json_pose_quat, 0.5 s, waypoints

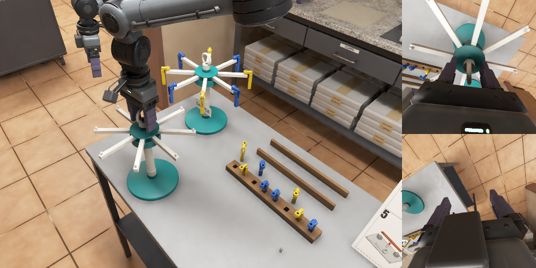R 608 -210 1024, 9 0 -100, 0 -100 0, 94. L 536 170 1049, 0 0 -100, 40 -92 0, 54. Base. Camera 643 820 1594, -28 -68 -68, -92 39 0
{"right": {"position": [0.608, -0.210, 1.024], "rotation": [0.001, 0.999, 0.000, 0.047], "gripper": 0.094}, "left": {"position": [0.536, 0.170, 1.049], "rotation": [0.000, -0.979, -0.205, -0.002], "gripper": 0.054}, "base": [0.000, 0.000, 0.000]}

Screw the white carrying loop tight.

{"left": {"position": [0.536, 0.170, 1.048], "rotation": [-0.001, -0.718, -0.696, -0.002]}}
